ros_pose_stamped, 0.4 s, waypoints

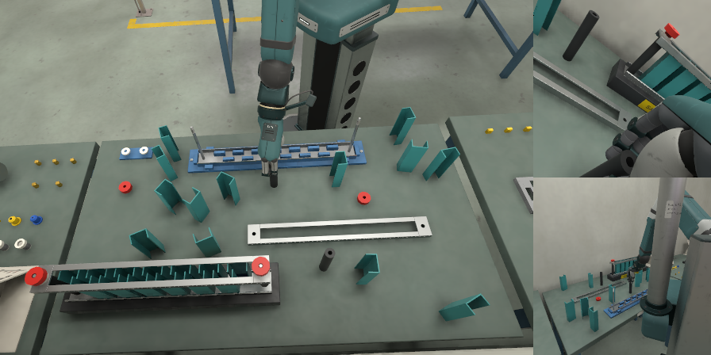R 443 359 101, 0 0 -100, 75 66 0, 15, tips 15 31 124, 24 61 126, 6 61 125. Base. Camera 676 716 773, -26 -43 -86, -82 57 -4
pose: {position: {x: 0.4435, y: 0.3588, z: 0.1005}, orientation: {x: -0.411, y: -0.912, z: 0.001, w: 0.000}}
gripper: {position: 0.0150}
thumb: {thumb_x: 0.0151, thumb_y: 0.0312, thumb_z: 0.1243}
index: {index_x: 0.0238, index_y: 0.0614, index_z: 0.1259}
middle: {middle_x: 0.0060, middle_y: 0.0609, middle_z: 0.1250}
base: {forward: 0.0000, left: 0.0000, turn_left: 0.000}

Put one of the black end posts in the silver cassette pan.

pose: {position: {x: 0.4435, y: 0.3588, z: 0.1305}, orientation: {x: -0.410, y: -0.912, z: -0.001, w: 0.002}}
gripper: {position: 0.0002}
thumb: {thumb_x: 0.0158, thumb_y: 0.0362, thumb_z: 0.1230}
index: {index_x: 0.0234, index_y: 0.0578, index_z: 0.1251}
middle: {middle_x: 0.0060, middle_y: 0.0603, middle_z: 0.1245}
base: {forward: -0.0003, left: 0.0000, turn_left: -0.001}
